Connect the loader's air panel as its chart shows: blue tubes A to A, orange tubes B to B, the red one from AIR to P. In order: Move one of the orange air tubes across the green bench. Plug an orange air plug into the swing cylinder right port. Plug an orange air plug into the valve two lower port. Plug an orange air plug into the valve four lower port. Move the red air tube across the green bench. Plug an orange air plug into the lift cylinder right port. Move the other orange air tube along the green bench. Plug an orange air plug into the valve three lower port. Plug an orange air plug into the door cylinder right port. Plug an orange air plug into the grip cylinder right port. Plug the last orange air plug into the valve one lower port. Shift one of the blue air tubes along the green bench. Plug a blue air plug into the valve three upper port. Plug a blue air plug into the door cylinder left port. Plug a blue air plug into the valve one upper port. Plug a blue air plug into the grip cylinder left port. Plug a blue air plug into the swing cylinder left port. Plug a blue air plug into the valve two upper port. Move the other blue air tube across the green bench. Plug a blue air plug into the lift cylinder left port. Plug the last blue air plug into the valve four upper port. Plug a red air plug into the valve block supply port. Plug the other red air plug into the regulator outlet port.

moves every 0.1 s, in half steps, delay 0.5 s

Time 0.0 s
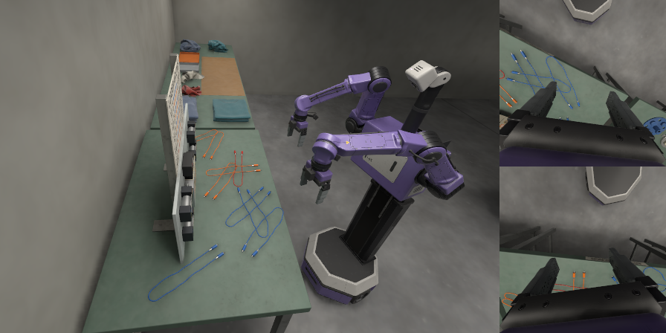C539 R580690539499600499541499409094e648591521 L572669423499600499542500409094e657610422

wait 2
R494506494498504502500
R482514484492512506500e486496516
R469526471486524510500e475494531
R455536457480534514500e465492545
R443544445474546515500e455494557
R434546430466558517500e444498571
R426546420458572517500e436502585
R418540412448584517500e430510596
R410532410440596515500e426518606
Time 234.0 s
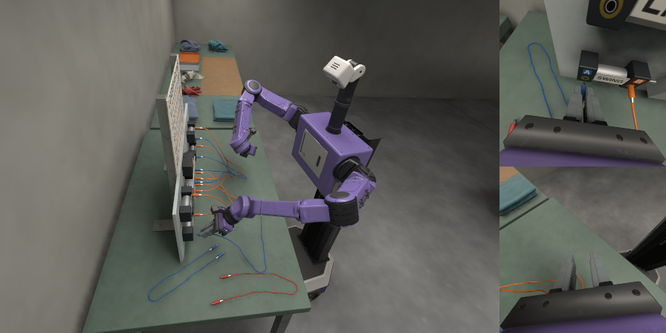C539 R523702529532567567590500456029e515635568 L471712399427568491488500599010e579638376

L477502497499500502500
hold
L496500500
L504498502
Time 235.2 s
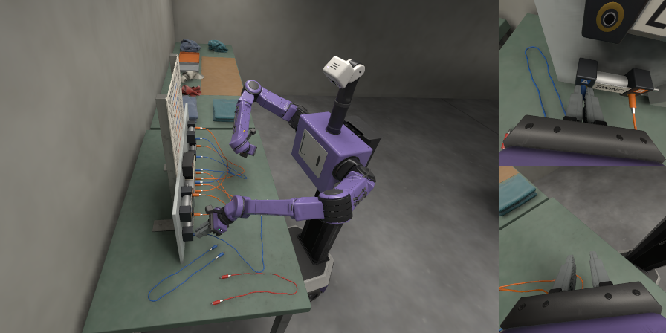C539 R522702529532567567590500456029e515635568 L467713399427568491488500599010e576638378

R454462543480460507500 L526474505
R433450556474446506500 L542460504e540482478
R415440568467434506500 L554452505
R398430577462424503500 L560456512500506500500
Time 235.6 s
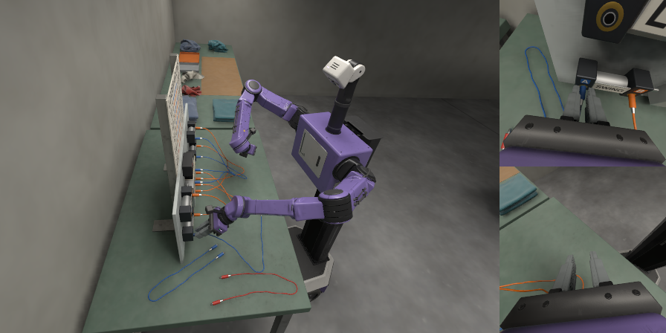C539 R521701530530568567591500459029e515633569 L468713399427568491488500599029e577638378

R387422583463418500500 L560468518500514500500
R379418586469412496500 L556484526500524500500
R375418586476408494500e577546595 L556496532500530500500
R375422586488404497500e556570580 L560508543500536500500
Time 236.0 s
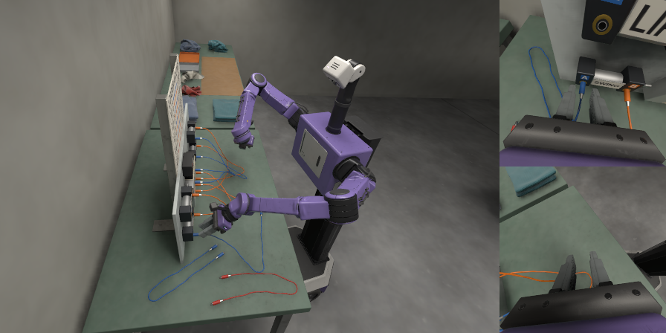C539 R511695539510578562599499485029e524626581 L473707400427568491487500599029e582635375

R378426590497404501500e538590566 L569514553500538500500
R386434595508404508500e531600556 L575514564502540501500
R399440601515408517500e533612551 L578512572502542501500
R418450607520410526500 L585514581501546503500
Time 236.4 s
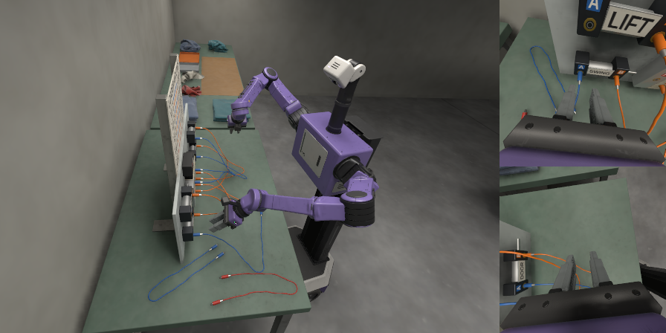C539 R491682553486589543595499532029e540628600 L483703403426568499498500600029e591633370

R438460611518414534500e559646544 L591518593501552503500
R458470617516418539500e579654535 L599520605502562501500e532486496
R475476622513422540500 L605520616502572501518e506444522
R488482616509432536500 L604518619502574501500e465382568
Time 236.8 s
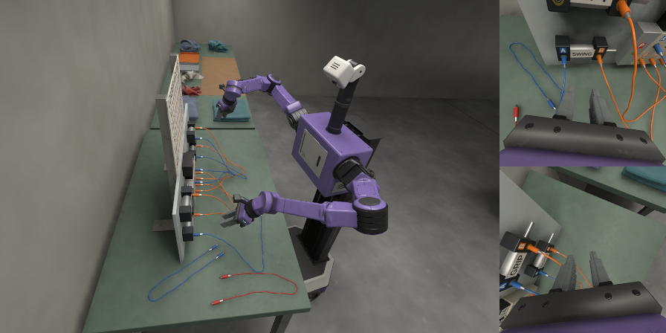C539 R471671568464589529564501577029e546644610 L494705412427567515520500598029e600635366

R495486600505442530500e566590502 L597516615501574503500e435348609
R495490574502458520500e544550499 L588514600499576502500e414350638
R493492549502470512500 L580518583498580499500e412386637
R494494526500482504500 L566522554498580495500e417428619
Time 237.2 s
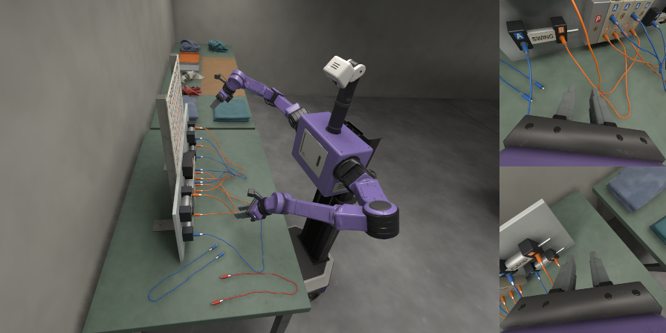C539 R461665585438577512520502598029e557667616 L510708428436566538551500586038e606633365

L550524521498574495500e426464593
L532524490498562495500e438486570
L518522473497548497500e451498545
L504516465497530497500
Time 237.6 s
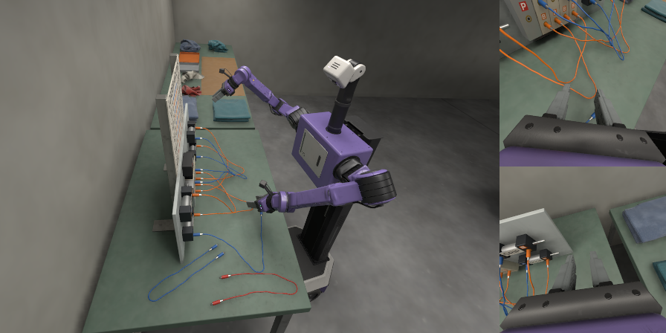C539 R460662599427568494492500600029e565679617 L524710446456565562582502557047e595612383

L491512459
L480510448498506499500
L479510441498504499500
L488512456498508499500
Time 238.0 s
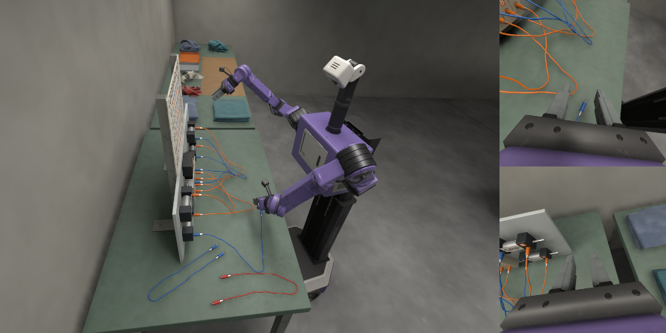C539 R460662600427568491488501599029e565679616 L530714448482567572597501523047e584607396

L504512480498514499500
L522522505500524500500
L533530518500530500500
L531538519500528500500
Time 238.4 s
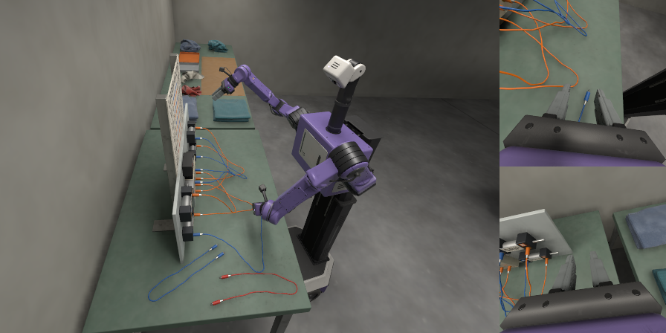C539 R460662600427568491488501599029e565679616 L527716440488568573599500516047e581609396

L522540514500518500500
L512530507500510500500
hold
hold
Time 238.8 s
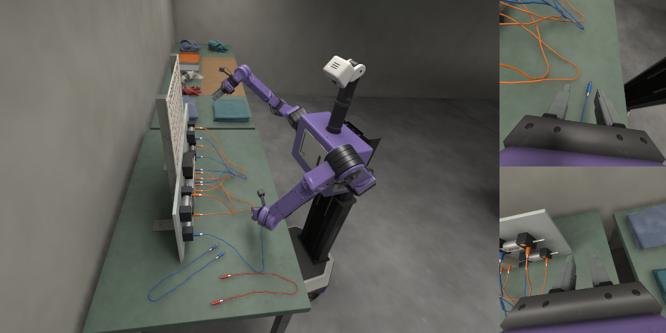C539 R460662600427568491488501599029e565679616 L529719439496568573600500505047e578612396

hold
hold
hold
L499510513500500500482
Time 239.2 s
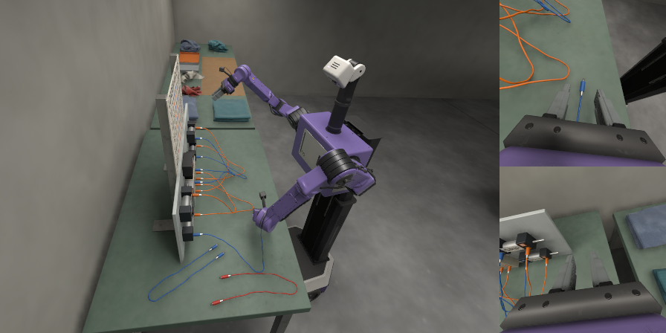C539 R460662600427568491488501599029e565679616 L532724441503568573600500497047e575615396

L500522526
L501532535
L502538538
L500538530
L502534520
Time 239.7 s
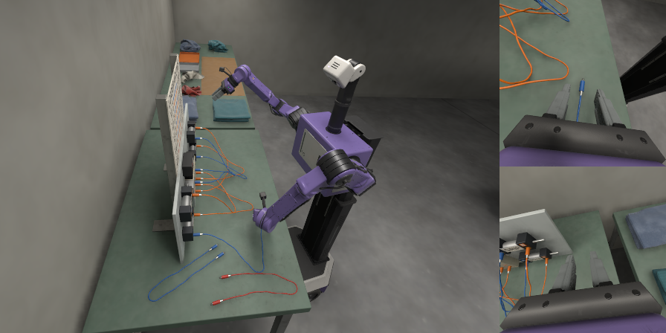C539 R460662600427568491488501599029e565679616 L532725441503568573600500496029e575615396

L502524512
L500512504500500500472
hold
hold
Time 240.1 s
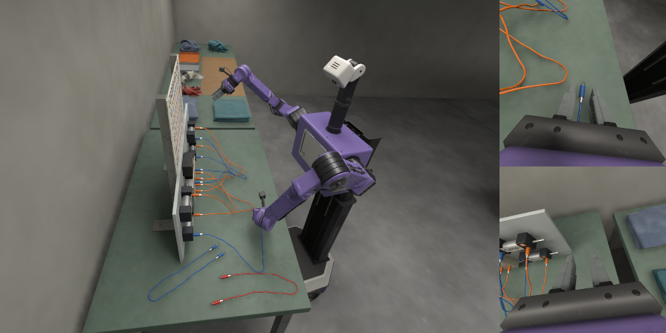C539 R460662600427568491488501599029e565679616 L532730447503568573600499496029e571620396

hold
hold
hold
L500498500
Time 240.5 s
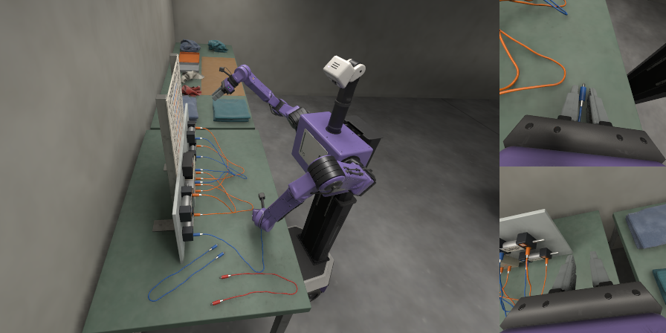C539 R460662600427568491488501599029e565679616 L532733448503568573600500496011e569622396

L502482501
L500464500500498500500
L491442505500492500500
R502498501 L481430509500484500500
L470436515500476500500
L467452517500472500500
L475478509496474500500
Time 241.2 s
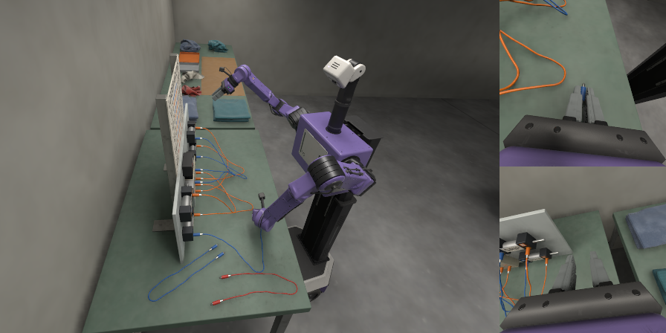C539 R460662600427568491488501599029e565679616 L532732448503568573600500496011e570620397

L486500498494476500500
L499518487488478497500
L505528478486476496500
L501526481486474498500
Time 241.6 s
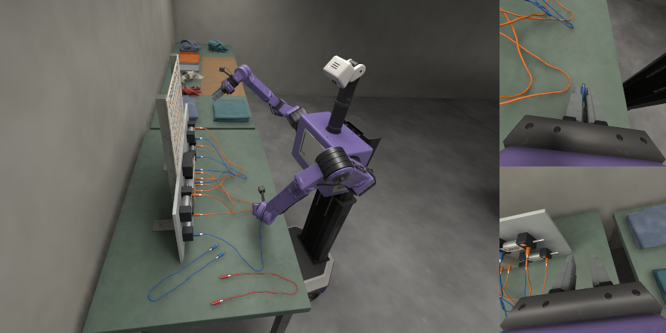C539 R460662600427568491488501599029e565679616 L529722450496568573600500506011e575612399

L490518487488470497500
L473506497490458498500
L455494503494446498500
L440476514500438500500
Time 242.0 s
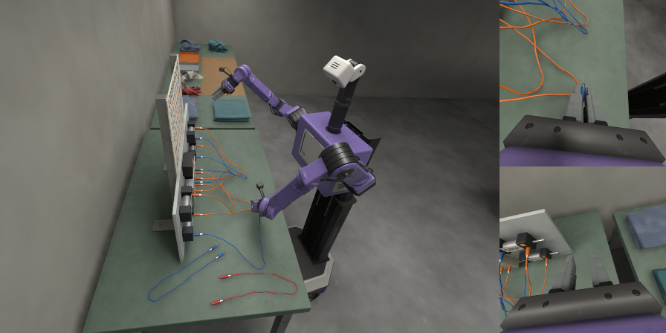C539 R460662600427568491488501599029e565679616 L527722449487571569598499520011e577611399

L433462524506438502500
L431448530508444506500e549622358
L429438529510448508500e539640371
L415426532510446513500
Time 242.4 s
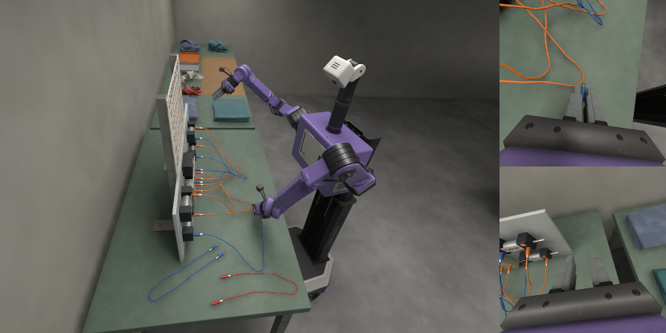C539 R460662600427568491488501599029e565679616 L525724447475576560592500538011e579611397

L401416541510442517500
L388414555509438519500
L387418563510436517500
R499502502 L396432563507440514500
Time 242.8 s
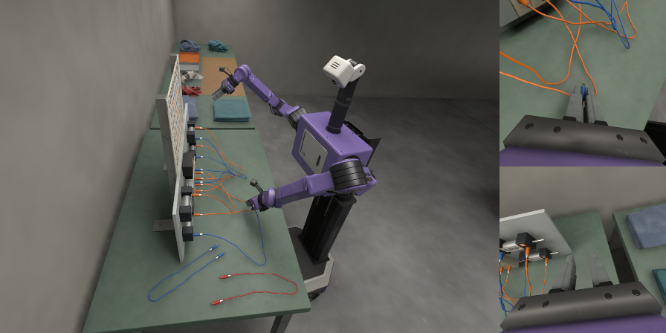C539 R460662600427568491488501599029e565679617 L515719452456574551575499566011e584625379

L411446556505446509500e416490591
L427462550501452503500e426486595
L436474545499458497500
L444482540498464495500
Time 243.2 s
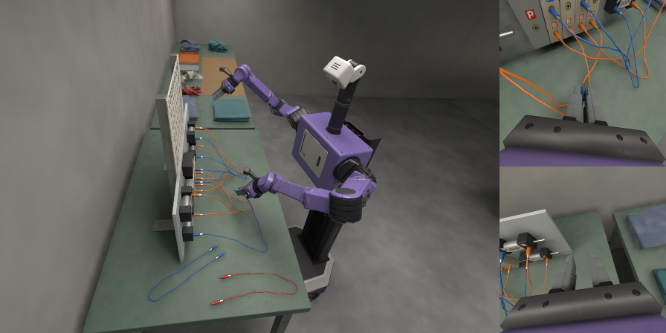C539 R460662600427568491488500599029e565679617 L503708458439569539554500584011e580635376

L451488534499468493500
L450492527500468496500
L444498520501466498500
L434512513500468500500e463522578
